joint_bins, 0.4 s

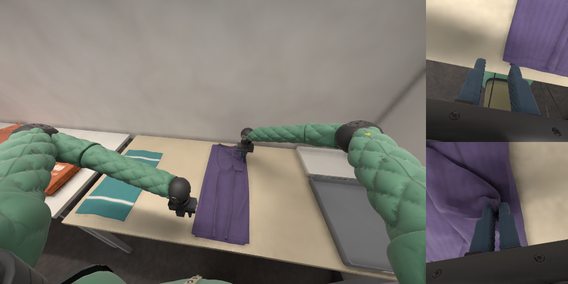R joints 82 24 -116 74 -90 60 -129, 884 -111 55, 0 0 -100, 0 -100 0, 7. L joints 78 52 -118 141 55 -74 96, 407 173 141, 0 0 -100, -1 -100 0, 29. Torso joints 854. Base. Camera 150 13 821, 75 10 -66, 13 -99 0

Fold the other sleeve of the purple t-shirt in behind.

133 127 130 133 130 134 132 19 128 128 128 128 128 128 128 68 128 128 128 128
